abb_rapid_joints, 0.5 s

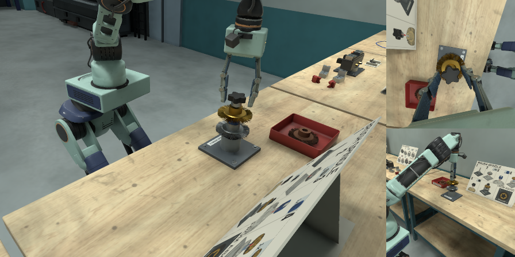R joints 39 51 72 65 -47 93 -85, 609 -53 182, 0 0 -100, -96 -27 0, 63. Torso joints 285. Base. Camera 884 -724 497, -45 73 -51, 83 55 6
MoveAbsJ [38.6,50.7,71.8,64.5,-47.4,92.9,-84.9], vmax, fine, tool0;
g_MoveTo 62.9;
Set_torso [284.8];
Set_base [0.0,0.0,0.0];

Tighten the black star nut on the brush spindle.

MoveAbsJ [39.7,54.4,78.7,64.7,-53.6,95.7,-133.4], vmax, fine, tool0;
g_MoveTo 23.0;
Set_torso [285.9];
